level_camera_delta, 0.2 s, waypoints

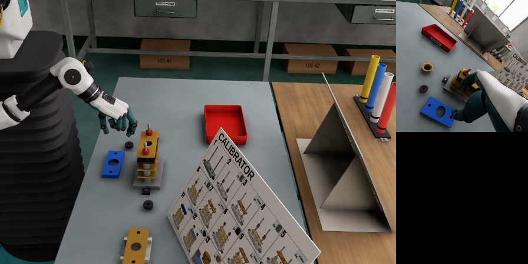R -220 745 1035, 0 100 0, 100 0 -2, 52, tips 16 13 125, 23 79 125, 6 80 125, -10 40 66, -21 39 60. Base. Camera 1683, 2 58 81, 100 -3 0

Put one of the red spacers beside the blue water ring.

R530462503500500500486t499509500i500495500m500495500r500500500l500500500
